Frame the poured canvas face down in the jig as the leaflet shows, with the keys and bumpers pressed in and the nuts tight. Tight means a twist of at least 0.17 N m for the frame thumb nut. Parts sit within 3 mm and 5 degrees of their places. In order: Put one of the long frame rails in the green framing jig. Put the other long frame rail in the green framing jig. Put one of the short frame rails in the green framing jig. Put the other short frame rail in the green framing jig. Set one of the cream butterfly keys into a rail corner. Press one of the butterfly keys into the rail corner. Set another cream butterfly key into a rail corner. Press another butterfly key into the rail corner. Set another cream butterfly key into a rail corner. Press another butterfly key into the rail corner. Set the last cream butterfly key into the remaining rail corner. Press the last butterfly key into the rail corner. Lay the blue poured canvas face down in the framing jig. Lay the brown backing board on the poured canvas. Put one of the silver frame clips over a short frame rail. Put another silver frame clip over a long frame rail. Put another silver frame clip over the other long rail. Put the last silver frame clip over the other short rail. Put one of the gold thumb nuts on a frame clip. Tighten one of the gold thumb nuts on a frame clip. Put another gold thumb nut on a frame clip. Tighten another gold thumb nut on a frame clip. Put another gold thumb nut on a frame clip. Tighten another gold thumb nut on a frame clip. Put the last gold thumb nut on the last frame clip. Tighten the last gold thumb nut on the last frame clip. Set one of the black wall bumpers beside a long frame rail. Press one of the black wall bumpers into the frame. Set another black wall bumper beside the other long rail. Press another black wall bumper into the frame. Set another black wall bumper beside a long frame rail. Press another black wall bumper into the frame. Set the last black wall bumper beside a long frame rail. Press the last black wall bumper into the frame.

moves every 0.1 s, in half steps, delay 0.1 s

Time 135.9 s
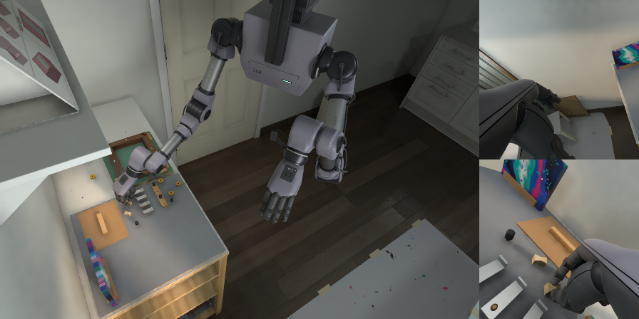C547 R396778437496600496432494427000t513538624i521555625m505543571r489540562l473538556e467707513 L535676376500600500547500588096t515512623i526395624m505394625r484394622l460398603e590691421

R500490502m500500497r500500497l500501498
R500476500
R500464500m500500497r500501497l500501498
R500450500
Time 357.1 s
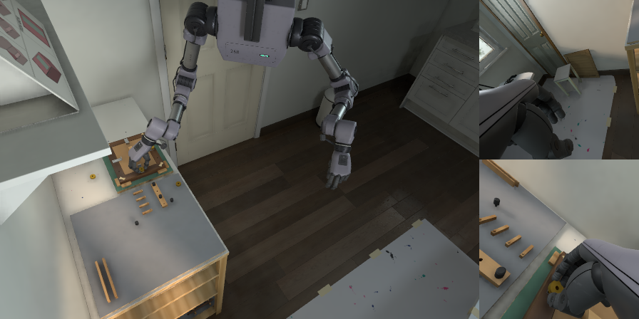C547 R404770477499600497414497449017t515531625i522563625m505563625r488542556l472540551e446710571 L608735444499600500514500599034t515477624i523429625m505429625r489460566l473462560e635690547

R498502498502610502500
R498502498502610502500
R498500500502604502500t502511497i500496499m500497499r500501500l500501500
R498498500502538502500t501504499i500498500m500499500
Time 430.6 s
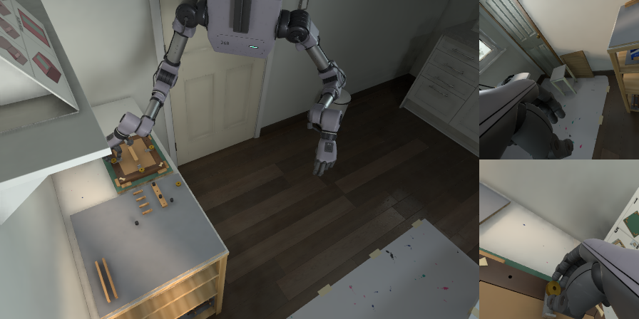C547 R368769489497600499409497458021t514528625i522565625m505563625r488543555l472540551e423708573 L597735461499600500514500599034t515477624i523429625m505429625r489460566l473462560e625690564

R500498502498394498500t500496500r500498506l500499504
R500498502498400498500t500498500i500502500r500498507l501498505
R498498502498410498500r500498506l500499505
R498500502500416498500r500499504l500499504
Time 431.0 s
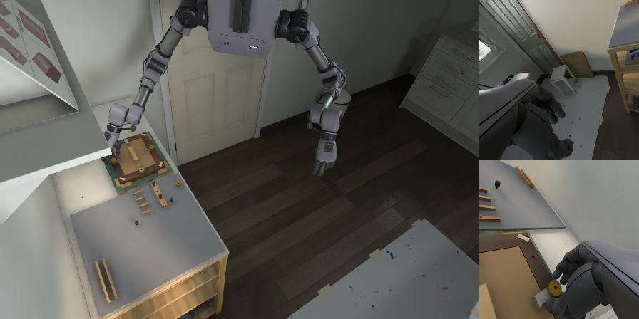C547 R369769490499600497463497407029t514524625i522569625m505568625r489541562l473538556e409699585 L597735461499600500514500599034t515477624i523429625m505429625r489460566l473462560e625690564

R498500500500420498500t501501500r500500503
R498502500500420498500r500500502
R498500500500420498500t500503500i500498500m500498500l500500501
R498500500500412498500t500506500i500495500m500496500
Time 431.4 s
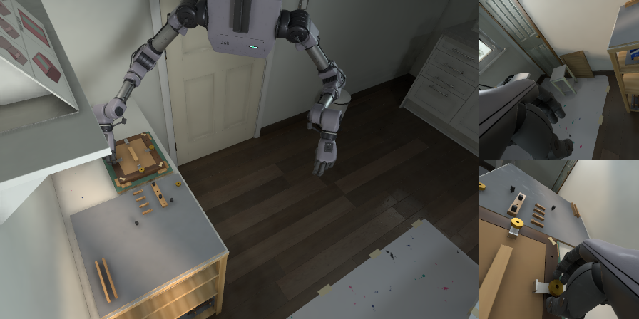C547 R368770490500600498515498401029t515525625i522569625m505569625r489540565l473538559e397691581 L597735461499600500514500599034t515477624i523429625m505429625r489460566l473462560e624690564

R498500498500410498500m500496500
R500498498500440496500t500505500i500499500m500501500
Rt500505500i500501500
Rt500502499i500498499m500499500
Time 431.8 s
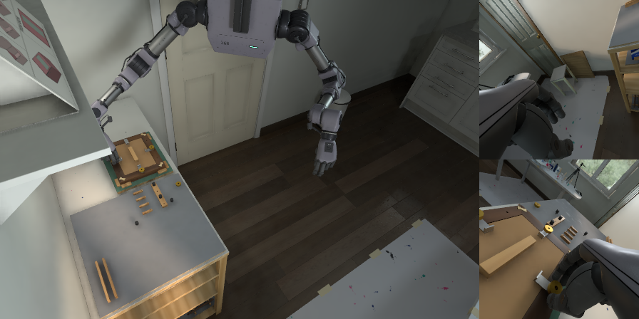C547 R368770490502600497567496426021t515530625i522566626m505567625r489540566l473538560e395689564 L597735461499600500514501599034t515477624i523429625m505429625r489460566l473462560e624690564

R502500500t501505498i500495499m500495499r500500499l500500498
R502500498500506500500t501507498i500494499m500494499r500500497
R502500500500540502500t501508498i500496499m500496499l500500497
R502500498500578502500r500500497
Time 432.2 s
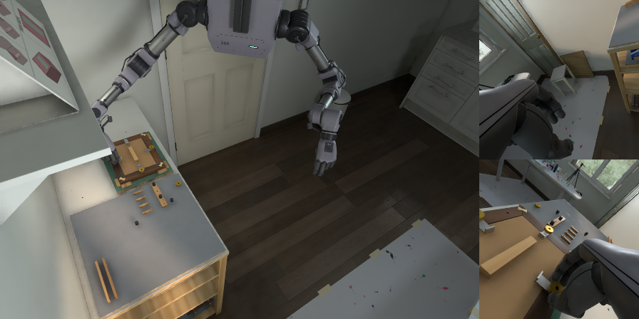C547 R368770489502600498563497422018t515531624i522564625m505565625r489540564l473538558e395689564 L597735461499600500514500599034t515477624i523429625m505429625r489460566l473462560e624690564

R504500500500590500500t501510497i500496499m500496499r500500497l500500498
R504500500498586500500m500495498l500500498
R504500498498584500500t502510497i500495499r500500497l500500498
R502498498498582500500l500500498
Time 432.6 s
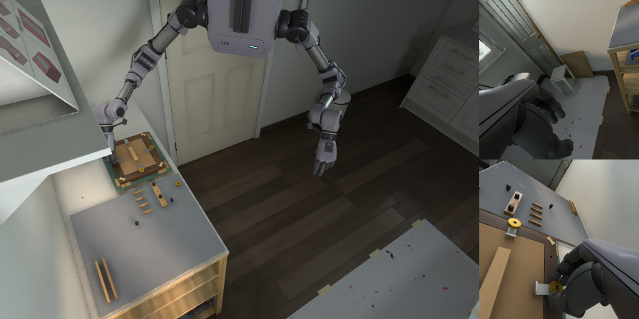C547 R368770490500600498504498400017t514533624i522564625m505565625r489540560l473538555e398692581 L597735461499600500514500599034t515477624i523429625m505429625r489460566l473462560e625690564

R502498496496582502500r500501497l500501498
R502500496498586502500l500501498
R502500496500596502500
R500500496500604502500r500501499l500501498
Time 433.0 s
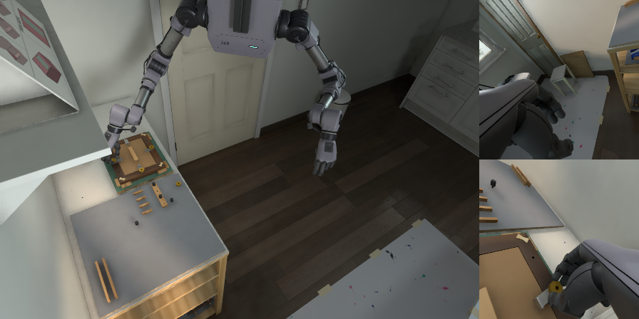C547 R369769489499600498444498417017t515533624i522564625m505565625r488541557l473539553e410700585 L597735461499600500514500599034t515477624i523429625m505429625r489460566l473462560e624690564

R500500496500608502500
R498500498500610502500
R498500498502612502500t501510497r500501499l500501500
R498500498502612502500
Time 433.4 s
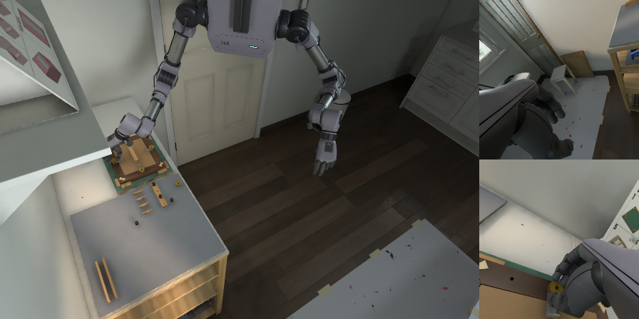C547 R369769489498600498402498483017t515532624i522564625m505565625r488542556l472540551e424708572 L597735461499600500514500599034t515477624i523429625m505429625r489460566l473462560e624690564

R498500498502612502500
R500498500504576502500t501506498i500497499m500497499
R502498500504494502500t501501500i500499500m500499500
R502498504502422500500t501500500i500501500m500501500
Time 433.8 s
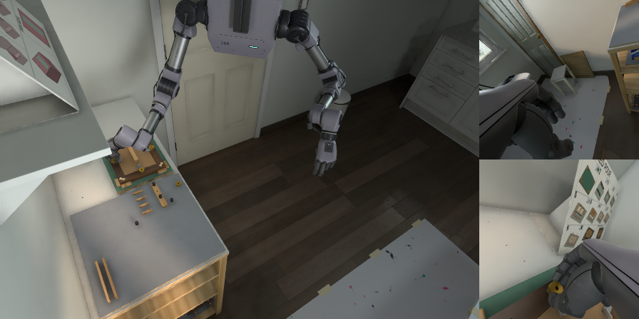C547 R368769488497600501410497542017t514532624i522564625m505565625r488543556l472540551e428707550 L597735461499600500514501599034t515477624i523429625m505429625r489460566l473462560e624690564

R501496506500394500500t500499500
R500496502500390500500i500501500m500501500
R500496500500390500500t499499500i500502500m500502500
R500498502498388500500t500496500i500504500m500504500
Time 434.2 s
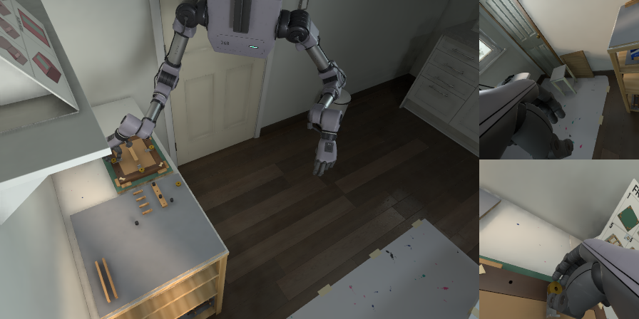C547 R369769489497600499405497468020t515531624i522565625m505566625r488543556l472540551e425708570 L597735461499600500514500599034t515477624i523429625m505429625r489460566l473462560e625690564

R500498502498390500500t500495500i500503500m500503500r500498504l500498503
R500498502498398498500m500501500r500499505l500499504
R498498500498408498500t500498500r500499505l500499505
R496498500500414498500t500499500r500499506l500499504
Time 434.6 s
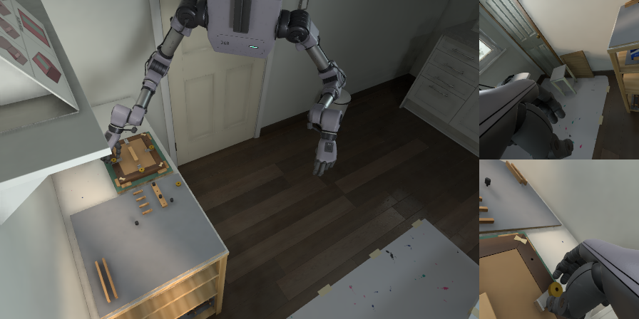C547 R369769489498600498456497410028t515526624i522569625m505569625r488541560l473539554e411701585 L597735461499600500514500599034t515477624i523429625m505429625r489460566l473462560e625690564

R498500500500418498500r500499505l500499504
R498500500500420498500
R498500502500420498500i500499500r500500502
R498500500500414498500t500503500i500496500m500496500
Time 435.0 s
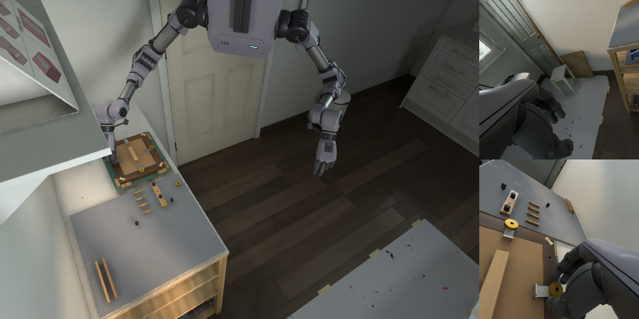C547 R369769489500600498514498401028t515526624i522569625m505569625r489540565l473538559e399692582 L597735461499600500514500599034t515477624i523429625m505429625r489460566l473462560e624690564

R496500498500406498500t500504500i500495500
R500498496500424496500i500495500m500496500
R504496496500462496500t500503500i500495500m500495500
Rt500499500i500495500
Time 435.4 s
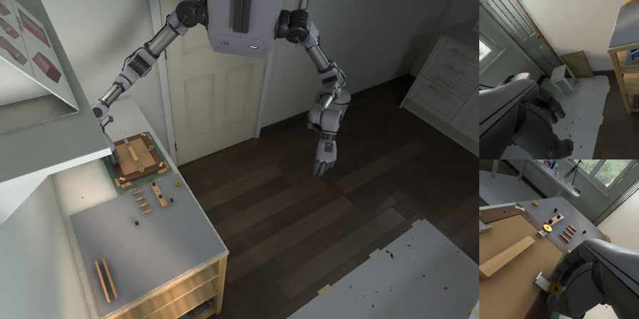C547 R368769489502600497566497425021t515528624i522563625m505564625r489540566l473538559e395689566 L597735461499600500514501599034t515477624i523429625m505429625r489460566l473462560e624690564

Ri499494500m500495500
Rt501503499i500499499m500499499
R498500502500502500500t500503500m500501500
R496502502500506498500t500501500i500501500
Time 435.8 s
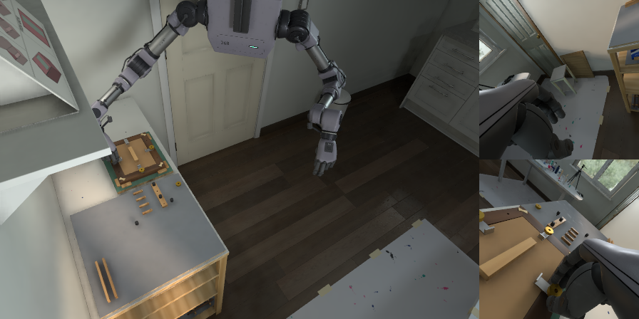C547 R369769489502600498567497426019t515527624i522561625m505562625r489540566l473538559e395689564 L597735461499600500514500599034t515477624i523429625m505429625r489460566l473462560e624690564

R498502500500510498500t500499500i500501500m500501500
R498500500500512500500i500501500m500501500
R498504500500510500500t500498500i500501500m500501500
R500508500t500498500i500502500m500502500
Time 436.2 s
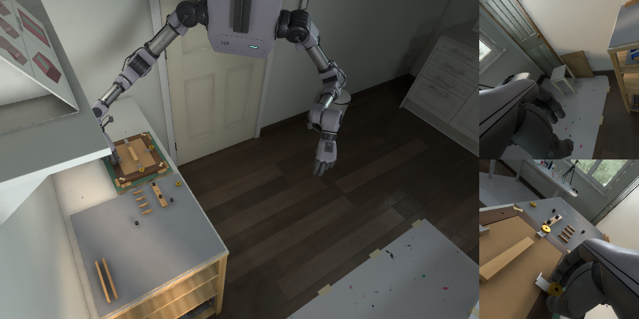C547 R368769489503600497561496421022t515527624i522563626m505564626r489540566l473538559e395689566 L597735461499600500514500599034t515477624i523429625m505429625r489460566l473462560e624690564

R500508498500502500500t500496500i500504500m500504500
R500504500t500498500
Ri500505500m500503500
Rt500501500i500503500
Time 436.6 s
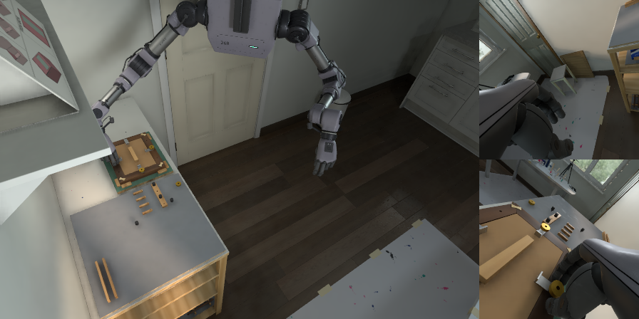C547 R368771489503600497560496420029t515524624i522567626m505568626r489540566l473538559e395690565 L597735461499600500514500599034t515477624i523429625m505429625r489460566l473462560e624690564

hold
Rt500504500i499495500m500496500
Rt500505500m500494500
Rt500505500i499494500
Rt500504500i499494500m500494500
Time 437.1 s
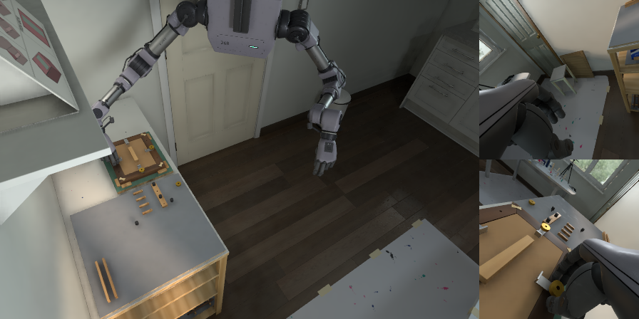C547 R368771489503600497560496420023t515527624i522565626m505565626r489540566l473538559e395690565 L597735461499600500514500599034t515477624i523429625m505429625r489460566l473462560e624690564

Rt500499500i499494500m500497500
Rt501506499i500496499m500497499
Rt502519494i499491497m500492496r500500498l500500498
Rt503531488i499486494m500486493r500500497
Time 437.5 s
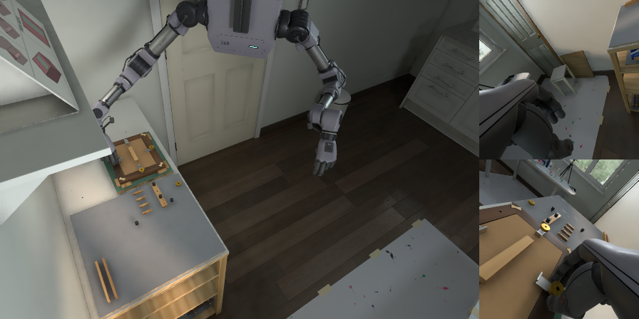C547 R368771489503600497560496420019t515528625i522561626m505562626r489540566l473538559e395690565 L597735461499600500514500599034t515477624i523429625m505429625r489460566l473462560e624690564

R500500500t504533486i499484493m500484492r500500497l500500498
Rt504533486i499482493m500483492r500500497l500500498
R500500498500506500500r500500497l500500498
R500500498500516502500r500500497l500500498
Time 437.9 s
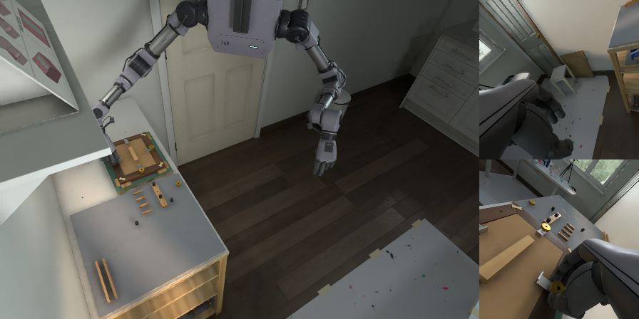C547 R368771489503600497560496420015t515531624i522560625m505562625r489540563l473538557e395690565 L597735461499600500514500599034t515477624i523429625m505429625r489460566l473462560e624690564

R500500500500522502500r500500497l500500498
R500500500500526500500
R498500500500526500500i499484494r500501497l500501498
R498500500500526500500
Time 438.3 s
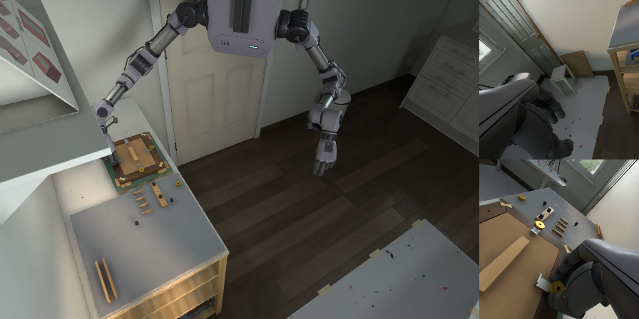C547 R369771489502600497548497412015t514531624i522560625m505562625r489540559l473538554e395690571 L597735461499600500514500599034t515477624i523429625m505429625r489460566l473462560e624690564

R498500500500524500500
R498500500498524500500r500501499l500501498
R498500498498526502500
R500500498500526502500
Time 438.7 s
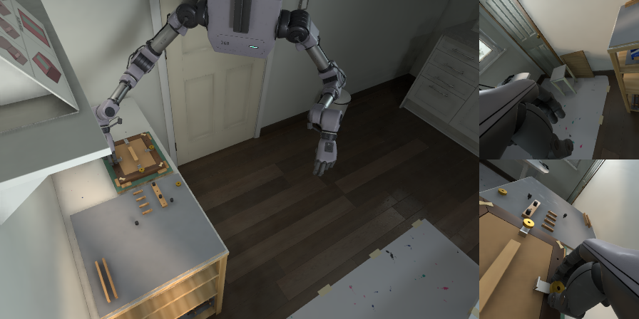C547 R368771489502600497531496405015t514531624i522560625m505562625r488542556l472539552e396691576 L597735461499600500514500599034t515477624i523429625m505429625r489460566l473462560e624690564

R500500500500526500500
R498500500500526500500
R498500500500524500500
R498500500500524500500
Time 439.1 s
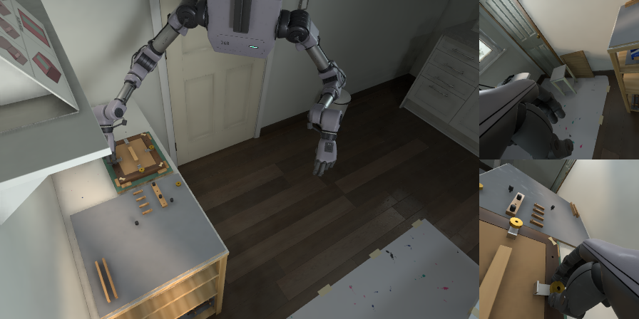C547 R369771489501600497512497401015t514531624i522560625m505562626r488542556l472540551e398692581 L597735461499600500514500599034t515477624i523429625m505429625r489460566l473462560e624690564

R498500500500526500500
R498500500500526502500
R498500500500526502500
R498500500500526500500
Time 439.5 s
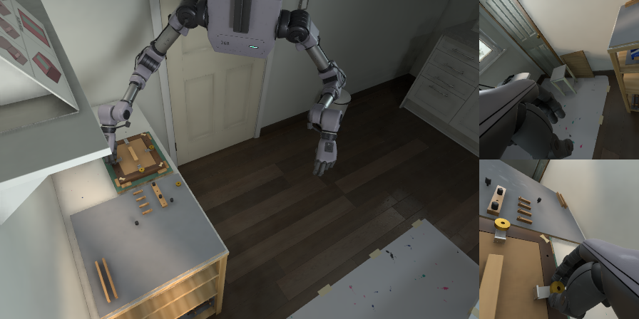C547 R369771489500600497493497400015t513531624i522560625m505562626r488542556l472540551e402694583 L597735461499600500514500599034t515477624i523429625m505429625r489460566l473462560e624690564

R498500500500526500500
R498500500500524502500
R496500502500520502500
Rt508533486m500482491r500501500
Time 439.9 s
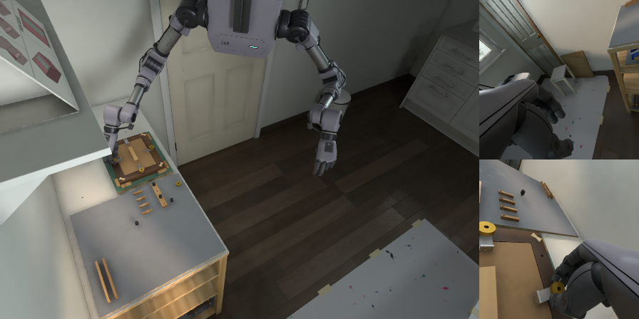C547 R369771489499600497475497403015t512531624i522559625m505562626r488542556l472540551e406697584 L597735461499600500514500599034t515477624i523429625m505429625r489460566l473462560e624690564

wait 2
Rt505517495i499492497m500490496
Rt499500500i500499500m500499500r500499500
Ri500501500m500501500
Rt500500499
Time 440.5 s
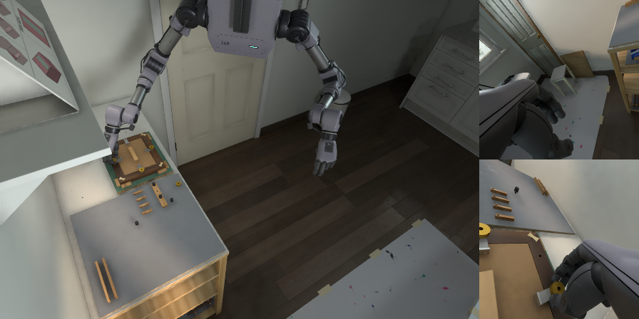C547 R369771489499600497471496404017t511530624i522560625m505563626r488543556l472540551e407698585 L597735461499600500514500599034t515477624i523429625m505429625r489460566l473462560e624690564

Rt501500500i500501500m500501500
R498500500i500501500
Rt500496500i500504500m500504500
Rt502494500i501508499m500506499r500499505l500499504
Rt503496500i501508499m500504499r500498506l501498505
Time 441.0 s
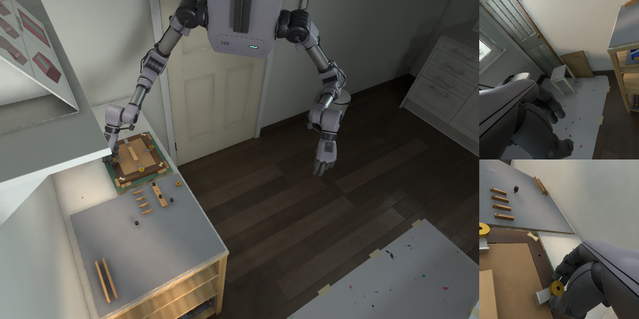C547 R368771489499600497470497405022t511528624i522564626m505566626r488542556l472540551e407698585 L597735461499600500514500599034t515477624i523429625m505429625r489460566l473462560e624690564

Rt503499500i500504500r500498506l501498506
R498500500500482500500i500500501m500499500r500499505l500499504
R496502502500450500500t501501500i500498500l500500503
R494500505500428500500r500500502
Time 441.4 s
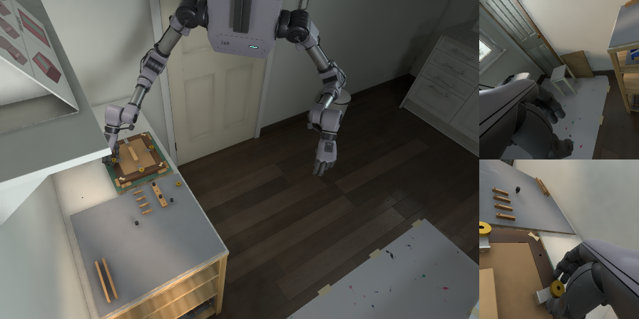C547 R368771489499600497475497403031t515524624i523570626m505570625r489540563l473537557e406697584 L597735461499600500514500599034t515477624i523429625m505429625r489460566l473462560e624690564

R496500502502422498500l500500501
R500500500502420498500r500500501
R500498500500416498500
R500498500498426498500
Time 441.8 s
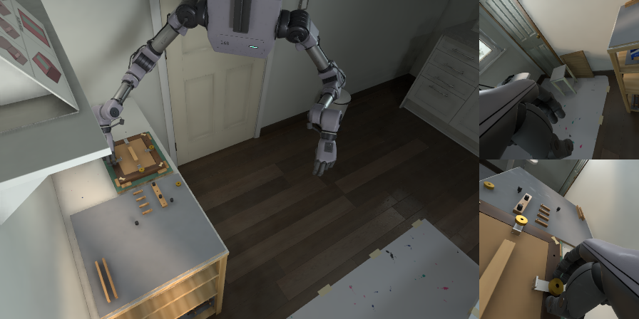C547 R367771490500600498522498403028t516526624i522569625m505569625r489540565l473538559e396691576 L597735461499600500514500599034t515477624i523429625m505429625r489460566l473462560e624690564

R502498498498462498500t499499500
R504500500500488498500
hold
hold
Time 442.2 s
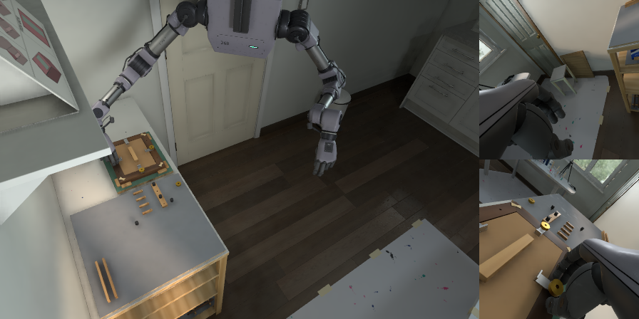C547 R368771489502600497560497420029t515525624i522569625m505569625r489540566l473537559e395690566 L597735461499600500514500599034t515477624i523429625m505429625r489460566l473462560e624690564

hold
R502500502502500498500t500501500i500499500m500498500
Rt500505500i500496500m500495500
R502500500m500495500
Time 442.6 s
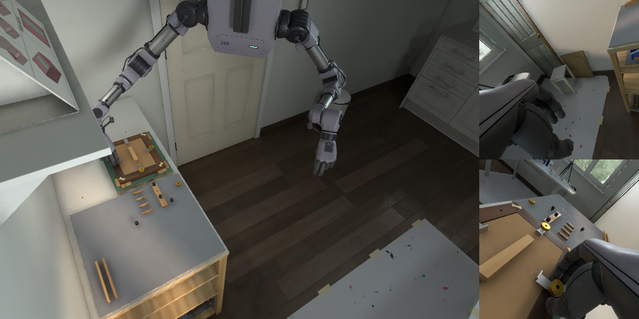C547 R368771490503600498560496420029t515525624i522569625m505568625r489540566l473537559e395689566 L597735461499600500514500599034t515477624i523429625m505429625r489460566l473462560e624690564

Rt500504500i500496500m500495500
Rt500504500i500496500m500494500
Rt500499500i500496500m500500499
Ri500496500
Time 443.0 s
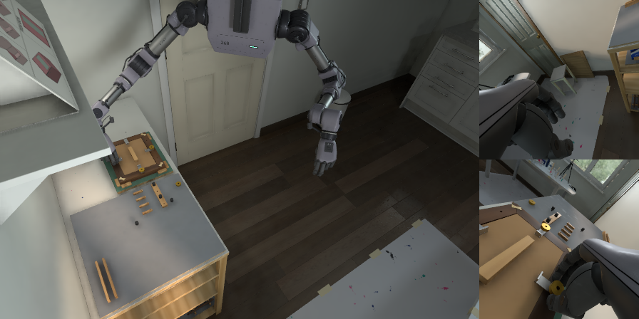C547 R368771489503600498560496420019t515529624i522563625m505563626r489540566l473537559e395690566 L597735461499600500514500599034t515477624i523429625m505429625r489460566l473462560e624690564

Rt501507498i500498499m500495498
R498500500500502500500t502519494i499492497m500488496r500501498l500500498
R500500500500510500500t502525492i499489496m500486495r500500497
R500500500500518500500t502523492r500500497l500500497
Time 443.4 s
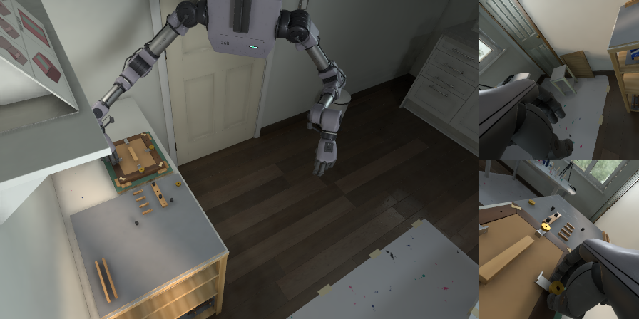C547 R368771489503600498560496420017t515530624i522562625m505562625r489540566l473538559e395690566 L597735461499600500514500599034t515477624i523429625m505429625r489460566l473462560e624690564

R500500500500522500500r500500497
R500500500500524500500t503523492m500486494r500500497l500500498
R498500500498524500500t504526490i499488496m500484493r500500497l500500498
R498500500498524502500t506529488i499487495m500483492r500500497l500500498
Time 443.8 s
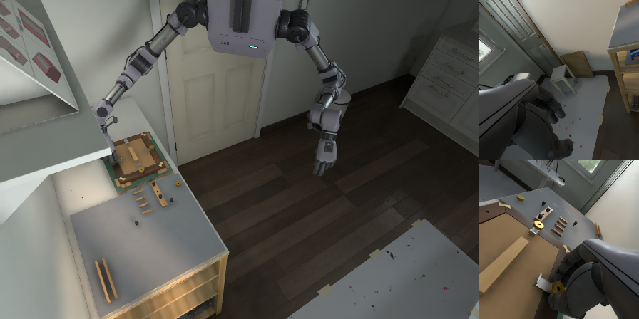C547 R368771489503600498547497412016t513531624i522561625m505562625r489540561l473538556e395690571 L597735461499600500514500599034t515477624i523429625m505429625r489460566l473462560e624690564

R498500500500526502500t507532486i499485494m500482491r500501497l500501498
R498500500500526500500l500501498
R498500500500524500500r500501498l500501498
R498500498500524500500r500501499
